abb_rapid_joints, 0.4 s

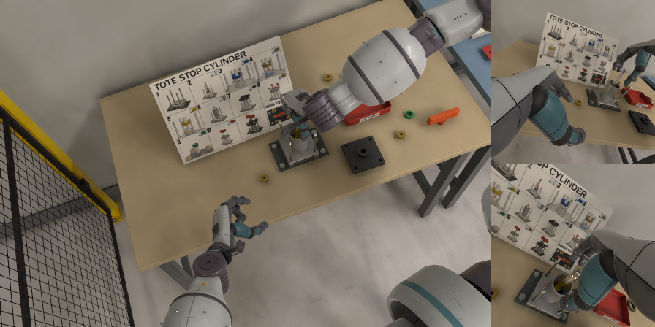R joints 130 19 -116 106 57 -74 110, 734 58 173, 3 1 -100, 97 -22 3, 80, tips 21 8 153, 34 108 155, 9 108 154. L joints -8 97 1 120 -11 6 148, 576 315 140, 3 -76 -64, -100 -3 0, 42, tips 21 -15 153, 21 -101 154, 8 -54 93. Torso joints 451. Base. Camera 121 445 1350, 44 -14 -89, -52 -85 -12
T_ROB_R: MoveAbsJ [129.8,18.8,-116.3,106.1,57.0,-73.8,110.3], vmax, fine, tool0;
T_ROB_R: g_MoveTo 80.2;
T_ROB_R: Set_thumb [20.9,7.6,152.9];
T_ROB_R: Set_index [34.0,108.2,154.6];
T_ROB_R: Set_middle [8.9,108.2,154.4];
T_ROB_L: MoveAbsJ [-7.8,97.1,1.0,120.5,-10.9,6.2,147.6], vmax, fine, tool0;
T_ROB_L: g_MoveTo 42.3;
T_ROB_L: Set_thumb [21.4,-14.9,153.1];
T_ROB_L: Set_index [21.1,-101.1,154.4];
T_ROB_L: Set_middle [8.5,-54.0,93.0];
Set_torso [451.4];
Set_base [0.0,0.0,0.0];

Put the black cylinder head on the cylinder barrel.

T_ROB_R: MoveAbsJ [133.2,20.4,-114.7,108.0,60.5,-75.0,108.4], vmax, fine, tool0;
T_ROB_R: g_MoveTo 81.0;
T_ROB_R: Set_thumb [21.0,7.2,152.9];
T_ROB_R: Set_index [34.0,108.6,154.5];
T_ROB_R: Set_middle [8.9,108.7,154.4];
T_ROB_L: MoveAbsJ [-7.9,97.1,1.1,120.5,-10.9,6.2,147.6], vmax, fine, tool0;
T_ROB_L: g_MoveTo 42.8;
T_ROB_L: Set_thumb [21.5,-14.4,153.1];
T_ROB_L: Set_index [21.1,-101.3,154.4];
T_ROB_L: Set_middle [8.5,-54.2,92.5];
Set_base [0.2,0.0,0.0];
